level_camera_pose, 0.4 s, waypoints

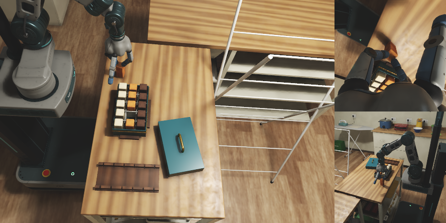R -123 911 754, 0 100 0, 97 0 -24, 13, tips 0 -17 157, 120 0 141, 0 16 158, -120 0 142. Base. Camera 1011, 9 87 49, 100 -10 0
R469728438500600500597500476013t500500500i500500500m500500500r500500500 B500500500

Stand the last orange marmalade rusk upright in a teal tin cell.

R471710431500600500598500482000t500506498i489500508m500493496r511500508
